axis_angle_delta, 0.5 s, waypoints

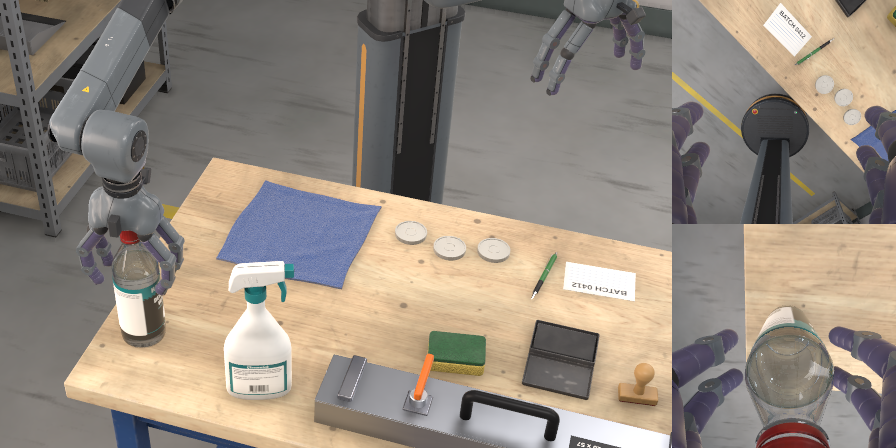R 423 -856 1040, -1 0 -100, 64 77 -1, 87, tips 22 -53 176, 22 53 176, -22 53 176, -22 -53 176. L 532 -63 1273, 0 0 -100, 0 -100 0, 151, tips 22 88 176, 22 -88 176, -22 -88 176, -22 88 176. Camera 1713 -1195 2252, -67 37 -65, 47 88 2

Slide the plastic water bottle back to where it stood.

right position: 0.1 0.0 0.0; gripper: 8.7; thumb: 0.0 0.0 0.0; middle: 0.0 -0.1 0.0; ring: 0.0 0.0 0.0
left position: -0.1 0.0 -12.0
